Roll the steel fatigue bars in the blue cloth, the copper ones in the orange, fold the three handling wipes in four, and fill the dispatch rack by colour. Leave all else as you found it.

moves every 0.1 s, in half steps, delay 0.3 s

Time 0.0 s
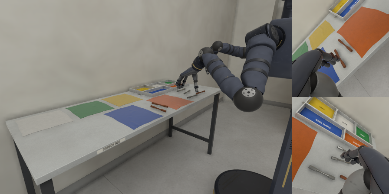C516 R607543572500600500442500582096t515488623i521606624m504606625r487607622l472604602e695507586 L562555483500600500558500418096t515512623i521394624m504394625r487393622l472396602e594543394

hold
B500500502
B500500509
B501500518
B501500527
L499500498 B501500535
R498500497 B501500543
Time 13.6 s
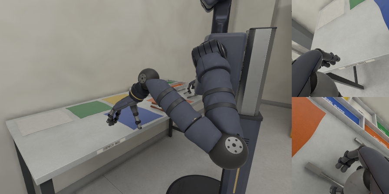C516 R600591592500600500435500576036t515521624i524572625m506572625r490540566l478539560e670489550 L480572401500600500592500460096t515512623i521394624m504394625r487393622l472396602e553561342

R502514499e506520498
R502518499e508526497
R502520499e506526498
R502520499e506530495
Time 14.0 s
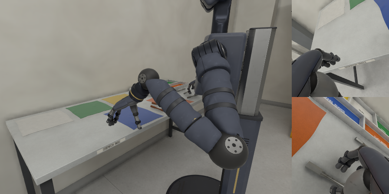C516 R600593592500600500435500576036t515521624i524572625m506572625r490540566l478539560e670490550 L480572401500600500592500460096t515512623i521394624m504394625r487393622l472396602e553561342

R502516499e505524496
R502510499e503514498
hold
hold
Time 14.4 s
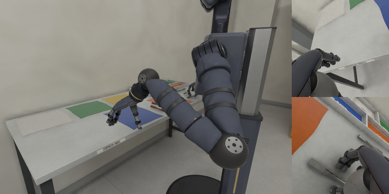C516 R601597592500600500435500576036t515521624i524572625m506572625r490540566l478539560e672496549 L480572401500600500592500460096t515512623i521394624m504394625r487393622l472396602e553561342

hold
Rt500504500i500496500m500496500
Rt500505500m500495500
Ri500495500
Rt500504500i500496500m500495500
Rt500504500i500496500m500495500
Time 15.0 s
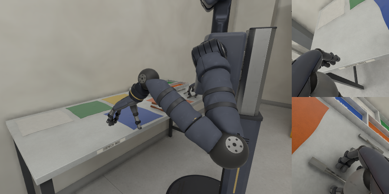C516 R601597592500600500435500576035t515522624i524572625m506572625r490540566l478539560e673497549 L480572401500600500592500460096t515512623i521394624m504394625r487393622l472396602e553561342

Rt500504500i500496500m500495500 L500500500
Rt500504500i500495500m500495500
Rt500505500i500495500m500495500
R498498501t500505500i500495500m500495500
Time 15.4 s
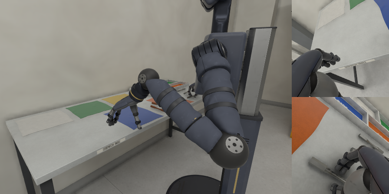C516 R601597592500600500435500576024t515526624i524566625m506565625r490540566l478539560e672497549 L480572401500600500592500460096t515512623i521394624m504394625r487393622l472396602e553561342

R497492500t500505500i500495500m500495500
R497484500t500505500i500495500m500495500e502494493
R497480500t500505500i500495500m500495500e506496488
R497478500t500505500i500495500m500495500
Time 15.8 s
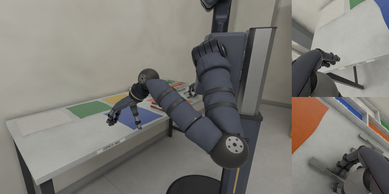C516 R601597592500600500435500576014t515531624i524560625m506559625r490540566l478539560e672497549 L480572401500600500592500460096t515512623i521394624m504394625r487393622l472396602e553561342

R497480500t500505500i500495500m500496500
R498486501t500505500i500496500
Rt500505500
Rt500506498i499496499m500497499
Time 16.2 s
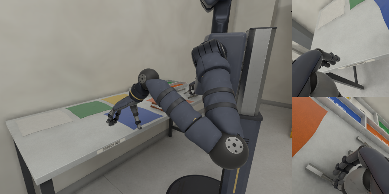C516 R600593592500600500435500576002t515537625i524554626m506553625r490540566l478539560e673495547 L480572401500600500592500460096t515512623i521394624m504394625r487393622l472396602e553561342

Rt501511496i498494498m499495497r500500497l501500497
Rt501514494i498493497m499493496
Rt501514494i498493497r500500497
Rt502516493i498492496m499493496r500500497l501500497
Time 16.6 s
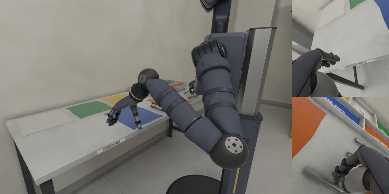C516 R600592592500600500435500576000t515541625i524551626m507551626r490540566l478539560e673493547 L480572401500600500592500460096t515512623i521394624m504394625r487393622l472396602e553561342

R502500499t502514495i498493497m499494497l500500498
R505500496t501502498i500502499m500503499r499500500l501500500
R508502494t500487501i501514501m501514501r500500503l500500502
R510502493t500480501i501518500m501517501r500500504
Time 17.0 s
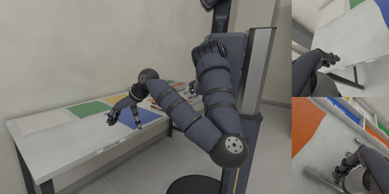C516 R600592592500600500435500576000t515543623i524550625m506549625r490540562l479539556e673494547 L480572401500600500592500460096t515512623i521394624m504394625r487393622l472396602e553561342

R508502494i500516500m501517501r500501503l500500502
R506504495i499509500r500500502l500500502
R505506496500502500500i499504500
R502510499
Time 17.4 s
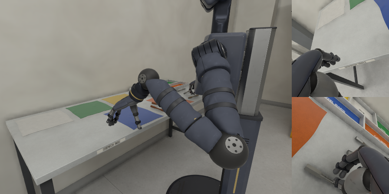C516 R601592591500600500435500576012t515534624i524561626m506561625r490540564l479539557e674493546 L480572401500600500592500460096t515512623i521394624m504394625r487393622l472396602e553561342

R500512500l500500501
R500516500
R502518499
R502516499
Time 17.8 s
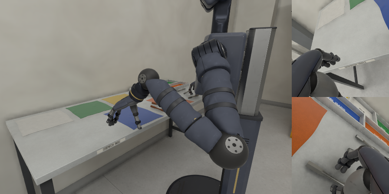C516 R602593590500600500436500576031t515524624i524570625m507570625r490540566l479539559e674495545 L480572401500600500592500460096t515512623i521394624m504394625r487393622l472396602e553561342

R500512500
hold
hold
Rt500503500i500498500m500498500
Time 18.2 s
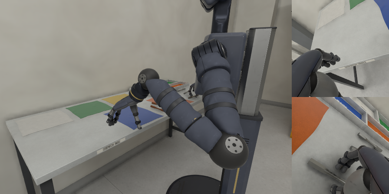C516 R602597590500600500436500576032t515523624i524570625m507570625r490540566l479539560e675498545 L480572401500600500592500460096t515512623i521394624m504394625r487393622l472396602e553561342

Rt500505500i500495500m500495500
hold
Rt500505500i500495500m500495500
Rt500505500i500495500m500495500
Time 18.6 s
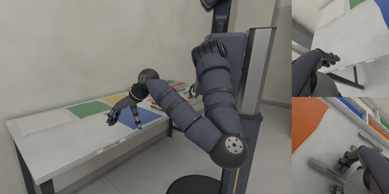C516 R602597590500600500436500576030t515524624i524569625m507569625r490540566l479539560e675499545 L480572401500600500592500460096t515512623i521394624m504394625r487393622l472396602e553561342

Rt500505500i500495500m500495500
Rt500505500i500495500m500495500
Rt500505500i500495500m500495500
Rt500506500i500495500m500495500
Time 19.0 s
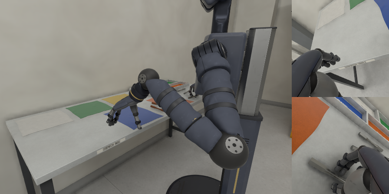C516 R602597590500600500436500576018t515529625i524563625m507563625r490540566l479539560e675499545 L480572401500600500592500460096t515512623i521394624m504394625r487393622l472396602e553561342

Rt500506500i500495500m500495500
Rt500506500i500495500m500495500
R501502502t500504499i500499500m500499500
Rt501511496i499496498m499496497r500500499l500500499
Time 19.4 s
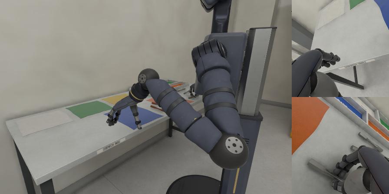C516 R602597590500600500436500576008t515534625i524557626m507557625r490540566l479539560e675498545 L480572401500600500592500460096t515512623i521394624m504394625r487393622l472396602e553561342

Rt501517494i498494497m499494496r500500497l501500497
Rt502519492i498492496m499492495
Rt502518493r500500497
Ri498491496m499491496r500500497l501500498
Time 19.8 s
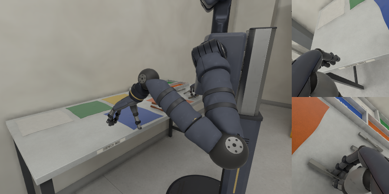C516 R602597590500600500435500576005t515536625i524556626m506556625r490540565l479539559e675498545 L480572401500600500592500460096t515512623i521394624m504394625r487393622l472396602e553561342

Ri498491497l500500498
Rr500500497l500500498
Rr500500497l500500498
hold
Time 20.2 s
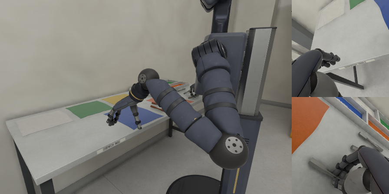C516 R602597590500600500436500576004t515537624i523556625m506555625r490540561l479539556e675499545 L480572401500600500592500460096t515512623i521394624m504394625r487393622l472396602e553561342

Rt501517494r500501498l500501498
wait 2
R500492500r499501499l500501499
R497484500
R494478499
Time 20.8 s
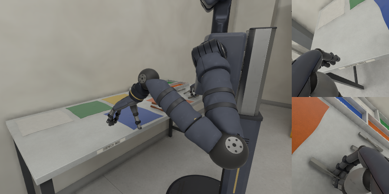C516 R602597590500600500436500576004t515537624i523556625m506555625r491540558l479540553e675499545 L480572401500600500592500460096t515512623i521394624m504394625r487393622l472396602e553561342

R494476499r500501499l500501499
R496476501
R494480499
R489484498
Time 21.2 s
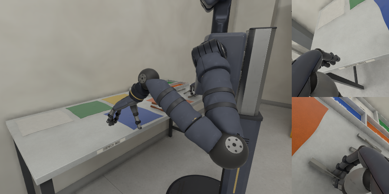C516 R602595590500600500436500576004t515537624i523556625m506555625r490541557l478541552e674496545 L480572401500600500592500460096t515512623i521394624m504394625r487393622l472396602e553561342

R480486497500498500500
R470486493
R458486491500498500500
R446488490500496500500
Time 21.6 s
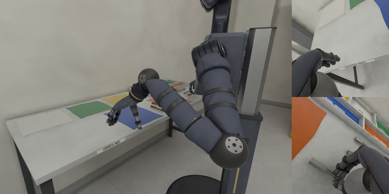C516 R600590590500600500436500577004t515537624i523556625m506555625r490542556l478542551e674493545 L480572401500600500592500460096t515512623i521394624m504394625r487393622l472396602e553561342

R438488486e482530533
R430490482500496500500
R423490480500494500500
R417490479500494500500
